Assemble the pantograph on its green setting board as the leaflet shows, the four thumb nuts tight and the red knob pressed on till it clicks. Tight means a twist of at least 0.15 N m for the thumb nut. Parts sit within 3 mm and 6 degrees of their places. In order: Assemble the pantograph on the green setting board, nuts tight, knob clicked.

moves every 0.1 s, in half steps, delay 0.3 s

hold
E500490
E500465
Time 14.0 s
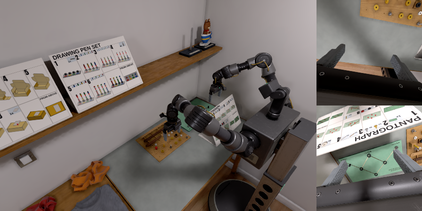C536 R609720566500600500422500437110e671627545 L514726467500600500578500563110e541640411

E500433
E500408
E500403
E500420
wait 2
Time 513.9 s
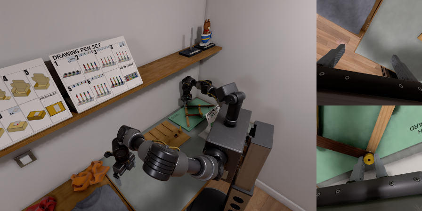C536 R560786634500600500411500454023e594703587 L450713387500600500549500587110e496628346

R500502500500540500500
R500502500500542500500
R500502500500538500500
R500502500500530500500
R500502500500518500500
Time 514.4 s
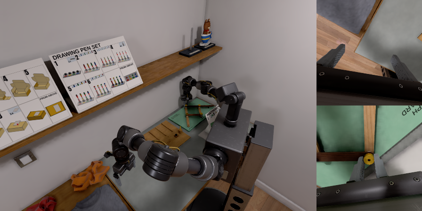C536 R560786634500600500401500486023e594704587 L450713387500600500549500587110e496628346

hold
hold
hold
R500504500499500502514
R500504500499500502510
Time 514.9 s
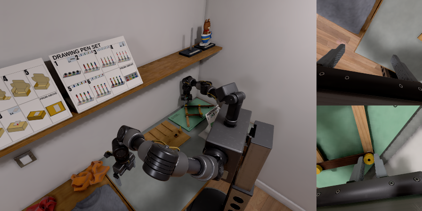C536 R560786634500600500400500501023e593705587 L450713387500600500549500587110e496628346

hold
hold
R500498500
hold
R500498500500488500500
R500500500500470500500e504490502
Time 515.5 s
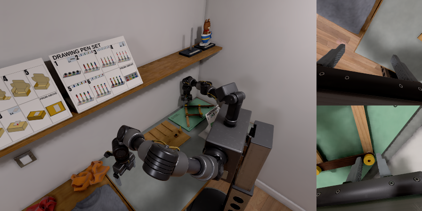C536 R560787634500600500400500501033e594705587 L450713387500600500549500587110e496628346

R498500499500444500500e507478504
R501500498501418498500e511468505
R501498498500400500500
R501500498500394500500
R500500500500394500500
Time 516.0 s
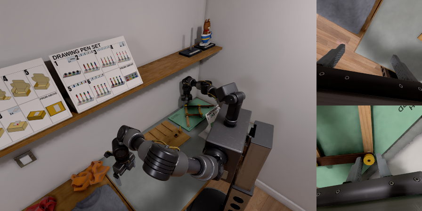C536 R560787634500600500403500476033e595701587 L450713387500600500549500587110e497628346

R500500500500394500500e502480501
R500498500500392500500
R501498498500394500500
R500500500500394500500
R500500500500394500500
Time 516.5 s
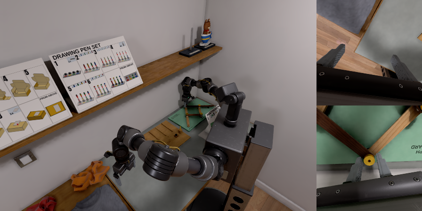C536 R560787634500600500458500409033e595697588 L450713387500600500549500587110e496628346

R500500500500392500500
R500500500500392500500e500494500
R500500500500394500500
R498500499500394500500e500502500
R498500499500404500500 Le498498499
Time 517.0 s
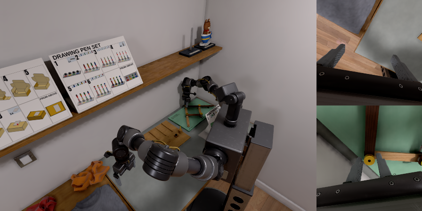C536 R560787633501600500545500411033e595694588 L450713387500600500549500587110e496628346

R500500500500422500500e500504500
R499498502500450500500
R503502499500476500500
R500498500
hold
